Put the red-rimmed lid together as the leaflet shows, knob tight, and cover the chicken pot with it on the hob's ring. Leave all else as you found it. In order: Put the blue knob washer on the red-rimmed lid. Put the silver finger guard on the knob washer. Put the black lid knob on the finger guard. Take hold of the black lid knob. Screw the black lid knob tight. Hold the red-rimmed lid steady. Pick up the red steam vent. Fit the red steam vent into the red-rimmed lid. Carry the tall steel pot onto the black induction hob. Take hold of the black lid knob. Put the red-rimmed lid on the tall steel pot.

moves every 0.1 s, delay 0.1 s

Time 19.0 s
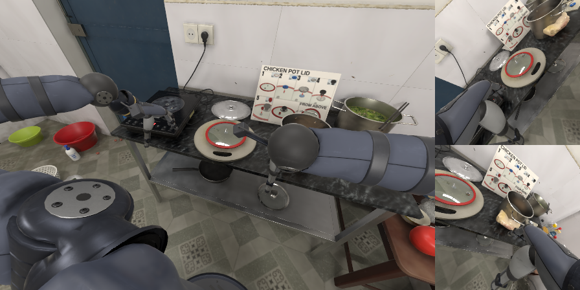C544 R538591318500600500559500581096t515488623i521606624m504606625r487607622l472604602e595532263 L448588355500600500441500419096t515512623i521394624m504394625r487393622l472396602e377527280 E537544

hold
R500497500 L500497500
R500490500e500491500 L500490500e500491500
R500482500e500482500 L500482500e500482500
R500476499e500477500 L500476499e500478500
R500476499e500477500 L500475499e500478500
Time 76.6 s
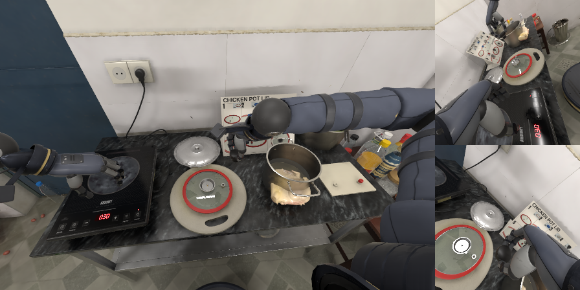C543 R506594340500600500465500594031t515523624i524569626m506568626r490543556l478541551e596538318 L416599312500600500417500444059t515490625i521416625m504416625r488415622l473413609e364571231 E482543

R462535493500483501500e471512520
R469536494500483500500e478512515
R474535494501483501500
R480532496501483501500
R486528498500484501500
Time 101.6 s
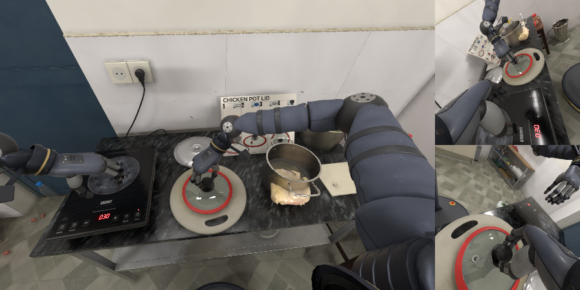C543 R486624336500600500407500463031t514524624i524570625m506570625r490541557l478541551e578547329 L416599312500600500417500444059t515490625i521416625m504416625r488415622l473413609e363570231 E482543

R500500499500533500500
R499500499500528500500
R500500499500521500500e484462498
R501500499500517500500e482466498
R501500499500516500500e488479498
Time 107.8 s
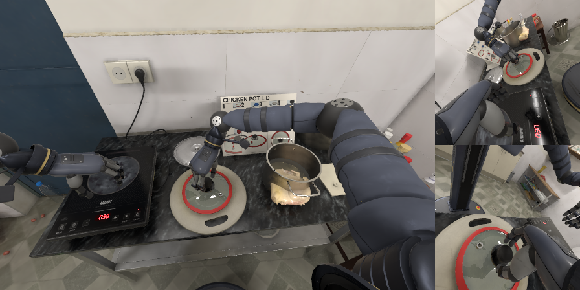C543 R486623335499600500460499409049t515514624i524578625m507579625r490540566l479539560e561554333 L416599312500600500417500444059t515490625i521416625m504416625r488415622l473413609e364571231 E482543

R500500501501447499500e452499504
R500501500501447499500
R500500500501446499500e460495499
R500500500501446499500
R501499501502446499500e472487497
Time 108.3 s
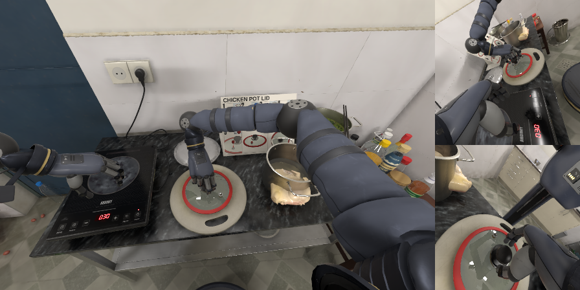C543 R486624335499600499554499416049t515514624i524578625m507579625r490540566l479539560e539554333 L416599312500600500417500444059t515490625i521416625m504416625r488415622l473413609e364571231 E482543

R501500501502451499500
R500500501501461499500
R500500500501474499500
R500500500501488500500
hold
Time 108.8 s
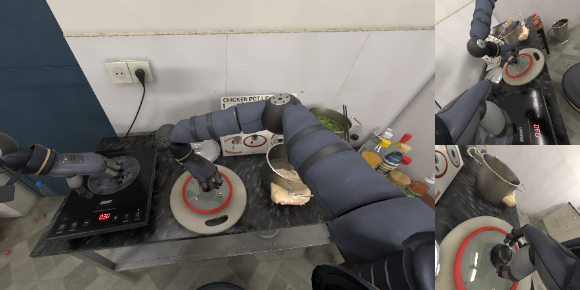C543 R486624335500600500595500469049t515514624i524578625m507579625r490540566l479539560e534550333 L416599312500600500417500444059t515490625i521416625m504416625r488415622l473413609e364571231 E482543

hold
R500500501500500500500
hold
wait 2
R501500500500501500500t500507500i500493500m500494500
R502499500500502500500t500512500i500488500m500489500
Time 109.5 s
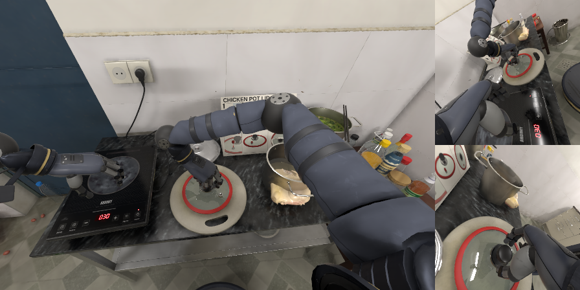C543 R486624336500600500596500472049t515514624i524578625m507579625r490540566l479539560e533550333 L416599312500600500417500444059t515490625i521416625m504416625r488415622l473413609e364571231 E482543

R501499500500502500500t500512500m500489500
R500500500500503500500t500503499i499500500m499500500l500500499
R500500500500505500500t501510498i499498499m499500499r500500498l500501498
R500500500500509500500t501518495i498493498m499495498r500500497l501500497e501499500
R501500499500519500500t502520494i499490497m500492497l501501497
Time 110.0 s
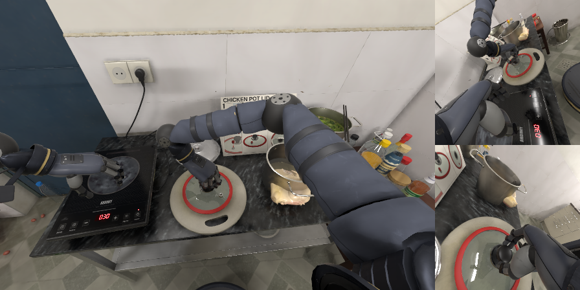C543 R486623336500600500594500465034t515523624i524571625m506572625r490540565l478539558e534550333 L416599312500600500417500444059t515490625i521416625m504416625r488415622l473413609e364571231 E482543

R501500500500530500500t502521494i498487497m500489497r500500497
R501500500500542500500t503520495r500500497l501500498e515507503
R500500500500550500500l500500498
R500500501500554500500r500500497l500500498e532507502
R500500501500556501500l500500498
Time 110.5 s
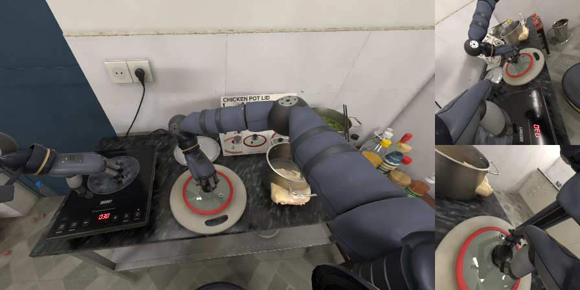C543 R487623336501600500557500418032t514524624i524570625m506571624r490540561l479540555e540553334 L416598312500600500417500444059t515490625i521416625m504416625r488415622l473413609e364571231 E482543

R501500500500556501500e544502500
R501500500500556500500r500501498l500501498
R500500500500555500500e550497493 Le500499500
R500500500501555501500
R501501500501556501500t503521494r499501499l500501499e548489488
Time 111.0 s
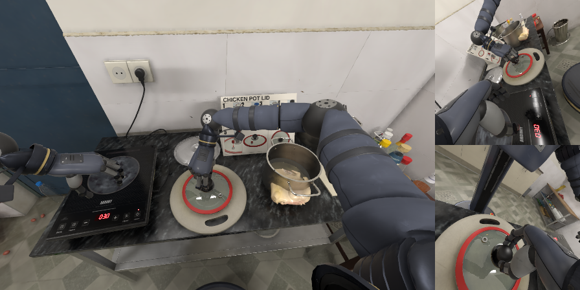C543 R486624336501600500450500414032t515524624i524570625m506570624r491541557l479541552e568554332 L416599312500600500417500444059t515490625i521416625m504416625r488415622l473413609e364571231 E482543

R501501500500554501500
R501501500500546501500e528480489
R501501500501537500500r500501499
R500501500501532500500e504466495
R500501500500529500500
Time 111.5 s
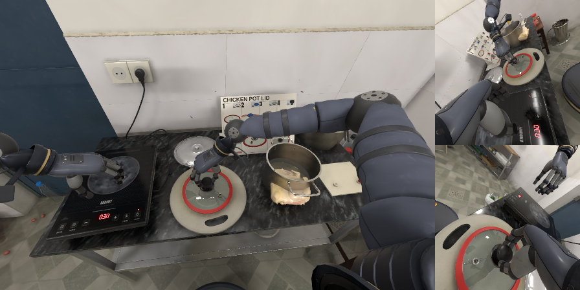C543 R487623336500600500403500475031t515524624i524570625m506570624r490542557l478542551e580545328 L416598312500600500417500444059t515490625i521416625m504416625r488415622l473413609e363571232 E482543

R500501500500525500500e490466498
R500501499500521500500e492482499
R500501499499520500500e504501499
R500501499499520500500e511520500
R500501499500522500500e514532500
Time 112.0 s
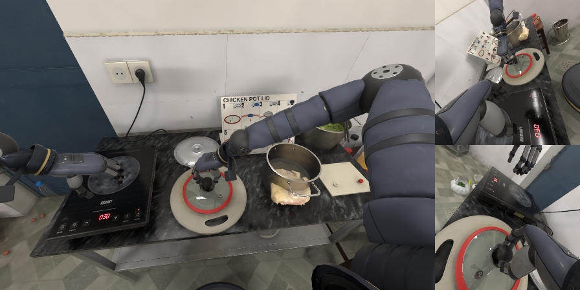C543 R487624336500600500403500523031t514524624i524570625m506570624r490542556l478542551e580536327 L416599312500600500417500444059t515490625i521416625m504416625r488415622l473413609e364571231 E482543

R500502499500533499500e514549500
R500501500500545499500e503551502 Le500503500
R501501501500553500500
R501501501501556500500
R500501501501557499500e453517516
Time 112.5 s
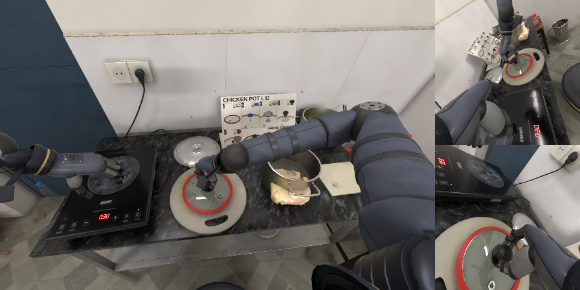C543 R486624335500600499435500576031t515524624i524570625m506570624r490542556l478542551e580554328 L416599312500600500417500444059t515490625i521416625m504416625r488415622l473413609e364571231 E482543

R500501501500557499500e445510514 Le500498501
R500502500500556499500e444510510
R500502500499556499500e445499507
R501502499499556498500e447483505
R501502499499556498500e449473502
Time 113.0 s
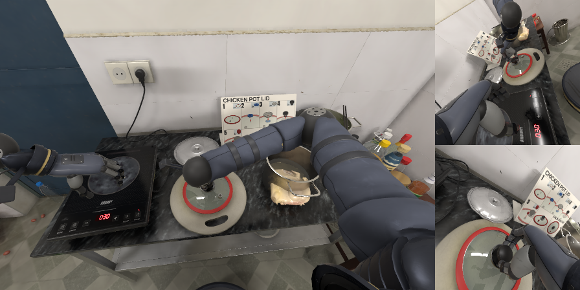C543 R486624336498600500532500595031t515524624i524570625m506570624r490542556l478542551e554559334 L416599312500600500417500444059t515490625i521416625m504416625r488415622l473413609e364571231 E482543

R500501499499547498500e461475498 Le500499500
R500501499499534499500e472480497
R500501499499519499500
R500501499499508500500
R500501499499502500500
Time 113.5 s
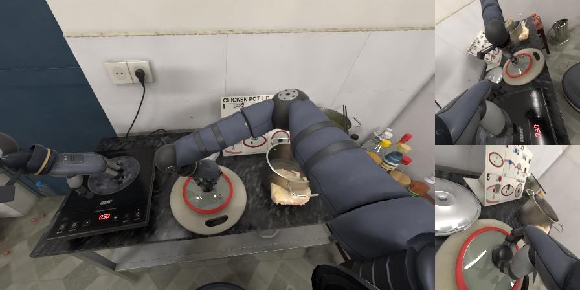C543 R486624336500600501587499548031t515524624i524570625m506570624r490542556l478542551e537548333 L416599312500600500417500444059t515490625i521416625m504416625r488415622l473413609e364571231 E482543

hold
Rt503518496i499490498m500492498
R500501499499499500500t501508499i500496499m500497499e497496499
R501501499499497500500t500499500i500501500m500501500e498491499 Le500499501
R501501499499491500500t500498500i499502500m500502500e499488499
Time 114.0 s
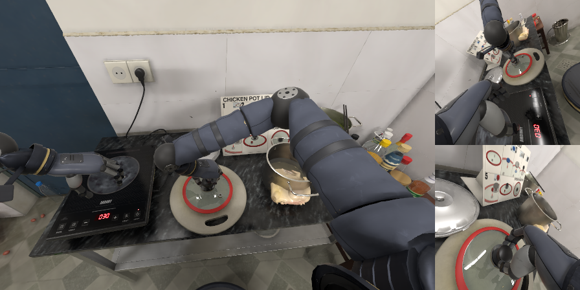C543 R486623336500600501587500549033t515523624i524571625m506571625r490542556l478542551e536545333 L416598312500600500417500444059t515490625i521416625m504416625r488415622l473413609e364570232 E482543

R501501499499484499500t500497500i499503500m500503500
R501501499500470499500t499497500i500504500m500504500e509487500
R500500500500456500500t499493500i500506500m500506500r500500503l500499501
R500499500500449500500t500495500r500499504l500498505
R501499499500447500500r500497504l500499504
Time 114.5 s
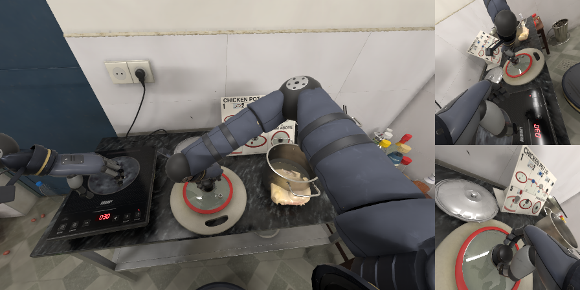C543 R486624336500600500542499591046t515516624i524578625m506578625r490542558l478540553e544539333 L416599312500600500417500444059t515490625i521416625m504416625r488415622l473413609e364571231 E482543

R501499500500447500500r500498505l500499503
R501500500500447500500r500500504l500500502e547488495
R500500499499447501500r500500504e553498492
R500499499499447501500l501500502e555507489
R501500500500447501500r500500502
